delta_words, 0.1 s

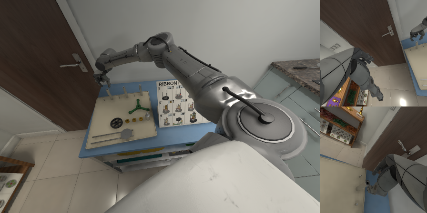R -389 492 596, 0 100 0, -99 0 17, 23, tips 14 24 134, 17 78 136, 7 47 80, -11 43 71. L -559 175 174, 0 100 0, 57 0 -82, 104, tips 9 10 133, 25 -112 135, 7 -113 135, -11 -113 131. Base. Head -35 50. Camera 639, 0 77 64, 100 0 0

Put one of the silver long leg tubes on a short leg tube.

R right 2 down 1 away 1 close 1t500500500i500500500m500500500r500500500 L right 0 tipaway 0 B500500500 E500500
